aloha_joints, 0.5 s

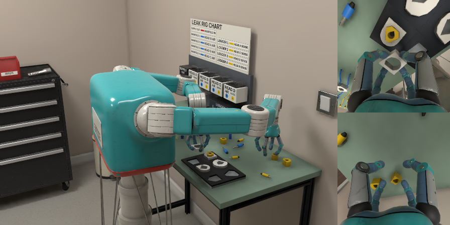R joints 81 27 -73 59 85 -85 11, 567 -120 51, -1 0 -100, 80 60 -1, 56, tips 0 -35 123, 35 0 123, 0 34 123, -35 0 124. L joints 77 20 -73 115 -105 98 16, 303 16 57, 6 6 -100, -2 -100 -6, 40, tips 0 26 122, 25 0 122, 0 -27 123, -25 0 122. Torso joints 455. Base. Camera -304 -1295 752, 32 88 -35, 94 -35 -2
[1.337, 0.357, -1.278, 2.010, -1.829, 1.712, 0.281, 0.31, 0.000, 0.026, 0.122, 0.025, 0.000, 0.122, 0.000, -0.027, 0.123, -0.025, 0.000, 0.122, 1.415, 0.468, -1.270, 1.037, 1.489, -1.492, 0.184, 0.44, 0.000, -0.035, 0.123, 0.035, 0.000, 0.123, 0.000, 0.034, 0.123, -0.035, 0.000, 0.124, 0.455, 0.000, 0.000, 0.000]

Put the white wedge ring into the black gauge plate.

[1.384, 0.193, -1.341, 1.954, -1.833, 1.683, 0.537, 0.20, 0.000, 0.012, 0.116, 0.006, 0.000, 0.114, 0.000, -0.005, 0.113, -0.007, 0.000, 0.114, 1.457, 0.312, -1.267, 0.656, 1.495, -1.468, -0.130, 0.44, 0.000, -0.035, 0.123, 0.035, 0.000, 0.123, 0.000, 0.034, 0.123, -0.035, 0.000, 0.124, 0.455, 0.000, 0.000, 0.000]
